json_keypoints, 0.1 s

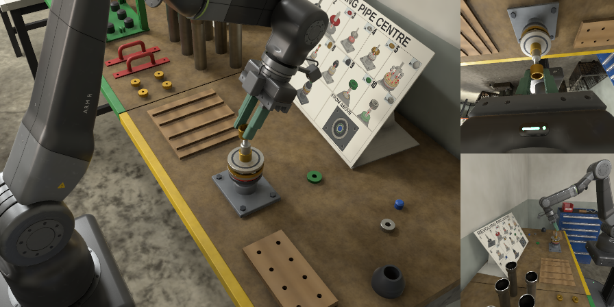R 480 29 178, -50 0 -87, 0 -100 0, 25. Base. Camera 114 -599 809, 34 64 -69, 87 -48 -2
{"arm": {"points": [540.6, 28.5, 282.2, 480.5, 51.5, 178.5, 480.4, 6.4, 178.3]}, "base": [0.0, 0.0, 0.000]}

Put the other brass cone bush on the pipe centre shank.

{"arm": {"points": [540.6, 28.0, 278.5, 480.5, 45.9, 174.8, 480.5, 11.2, 174.6]}, "base": [-0.1, 0.1, 0.000]}
